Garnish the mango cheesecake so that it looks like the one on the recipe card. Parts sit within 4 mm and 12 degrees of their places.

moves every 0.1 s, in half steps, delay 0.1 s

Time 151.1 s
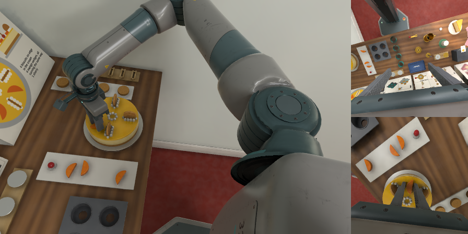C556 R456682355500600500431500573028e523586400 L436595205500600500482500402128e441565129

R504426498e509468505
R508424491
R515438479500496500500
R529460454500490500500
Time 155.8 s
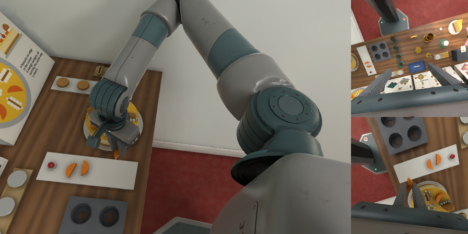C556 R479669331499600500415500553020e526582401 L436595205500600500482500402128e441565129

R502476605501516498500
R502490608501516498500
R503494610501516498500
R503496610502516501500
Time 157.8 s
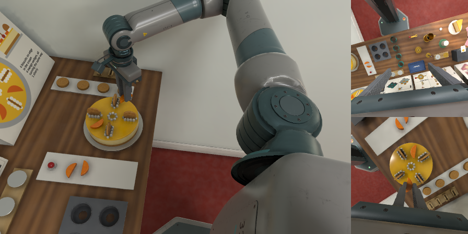C556 R479668377500600500431500573020e556580406 L436595205500600500482500402128e441565129

R504552498
R503560499e481508501
R503562499e477506500
R503556499
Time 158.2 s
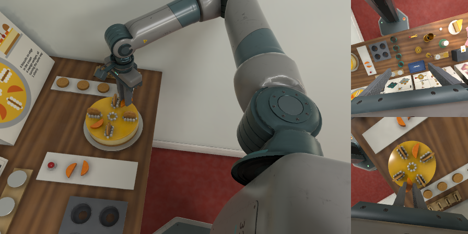C556 R479675377500600499429500570020e555582406 L436595205500600500482500402128e441565129

R501540498
R501524498
R501512498
R501506498500500500508
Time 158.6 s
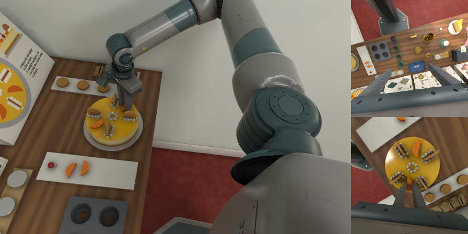C556 R479682377500600500429500570020e553582406 L436595205500600500482500402128e441565129

hold
hold
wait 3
R502488497
R502476497
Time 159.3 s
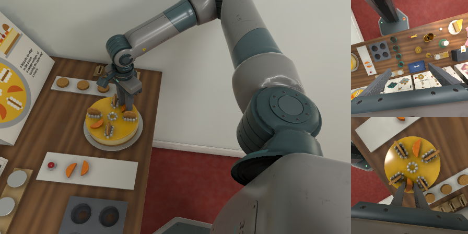C556 R479683377500600499429500570028e552583405 L436595205500600500482500402128e441565129

R501448498
R498424499
R494422494500498500500
R492436486500496500500
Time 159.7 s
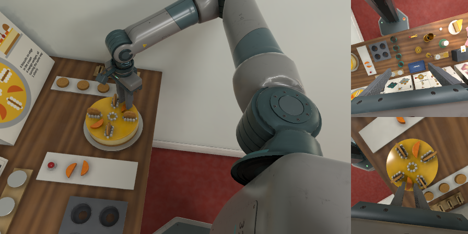C556 R479675377500600499429500570028e555581406 L436595205500600500482500402128e441565129

R483458469500490500500
R475476448500486500500
R457488427501480498500
R441498406501478498500
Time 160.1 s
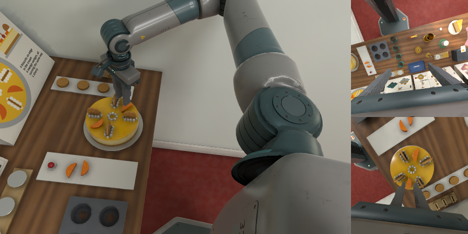C556 R476669372500600499425500566028e550580405 L436595205500600500482500402128e441565129

R428500393500474500500e368496484
R421500385500474500500
R419498381500474500500
R418500378500474500500
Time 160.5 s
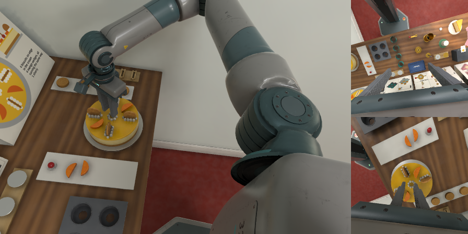C556 R466669359500600500418500557028e535580404 L435596205500600500482500402128e441565129

R419504377499474502500
R421508378499474502500
R420522379499474502500
R422540383499474502500e367524427
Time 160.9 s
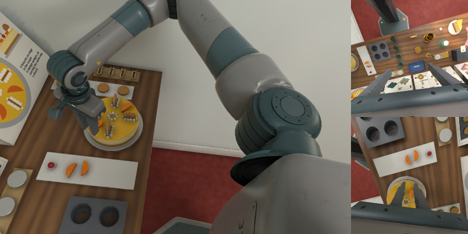C556 R452670338500600500410500544028e508582394 L436595205500600500482500402128e441565129

R430562397499474502500e381532426
R442578416499476502500
R461582440499482502500
R479578460499488502500
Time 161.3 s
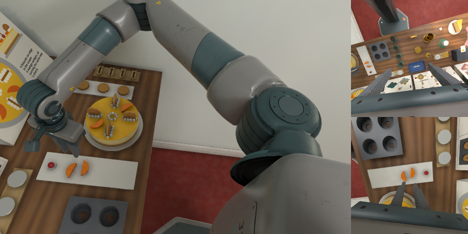C556 R441679323501600500405501531028e492587384 L435595205500600500482500402128e441565129

R491560479
R496540491
hold
hold
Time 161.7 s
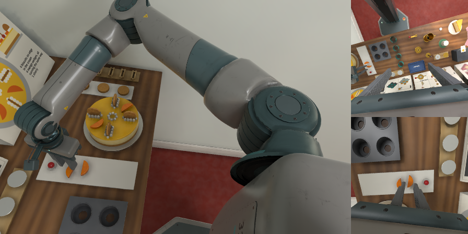C556 R439688319501600500404501528028e489591381 L436595205500600500482500402128e441565129

hold
hold
hold
R498512499
R495524497502502501500
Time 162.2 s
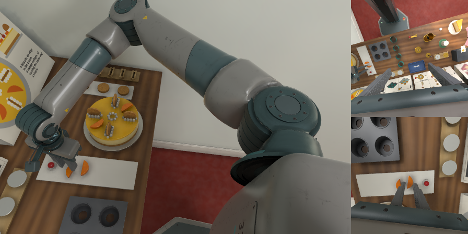C556 R439689319500600499404500528028e489592381 L436595205500600500482500402128e441565129

R495536497
R498540499
R500532500500500500500
R502522501
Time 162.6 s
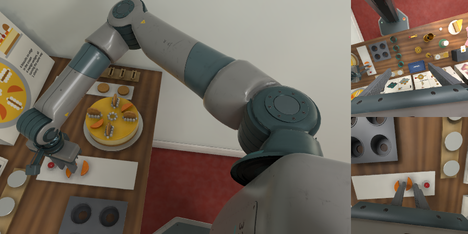C556 R438695319500600500404500529028e488595380 L435595205500600500482500402128e441565129

R503512499
R503506499
hold
hold
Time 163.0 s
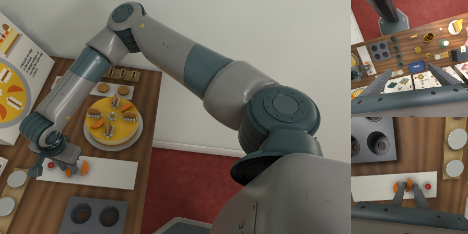C556 R438697319500600500404500528028e488596379 L436595205500600500482500402128e441565129

R502498501500500500490
hold
hold
hold
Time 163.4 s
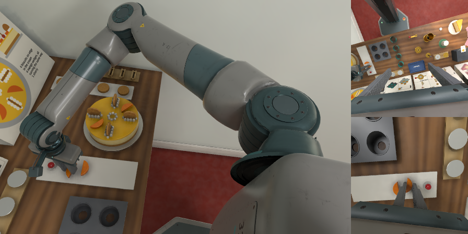C556 R438697319500600500404500528020e488597379 L436595205500600500482500402128e441565129

R501498498
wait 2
R501488498
R503476499
R503446502500496500500
R507420508500492500500e509452517
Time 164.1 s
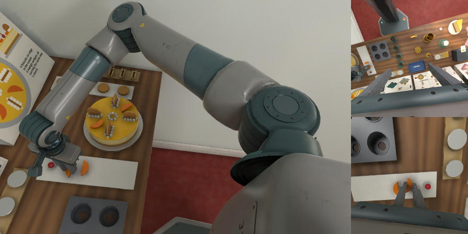C556 R438695319500600500404500528020e488595380 L435595205500600500482500402128e441565129

R514398524500482500500
R522388543500474500500
R527384564500464500500
R532388581500458500500
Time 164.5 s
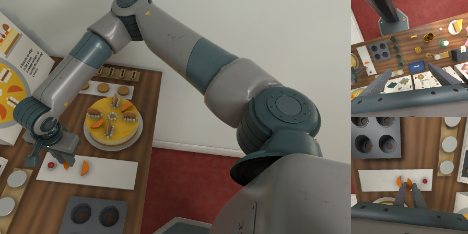C556 R440681323500600500402500519020e494585386 L435596204500600500482500402128e441565129

R534408593500454500500
R532432600501454498500
R532460604501452498500e579476543
R531478606501452498500e576484540
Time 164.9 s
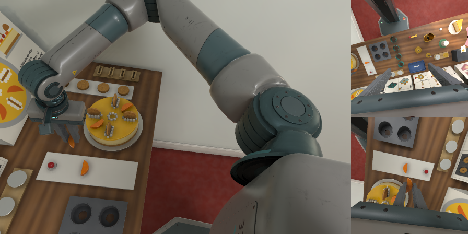C556 R444667337499600500400499495020e507579394 L436595205500600500482500402128e441565129

R534490605501452498500e577492535
R535496603500452500500e576498532
R537498600500452500500e573500529
R537498600500454500500e571500525
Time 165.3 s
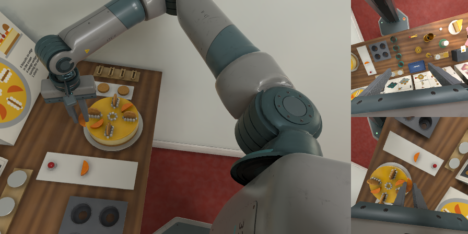C556 R449665353500600499405500470020e520578399 L436595205500600500482500402128e441565129

R535496599502454501500e567500520
R533494595502454501500e562500517
R529496586502454501500e552500514
R527498573501458498500
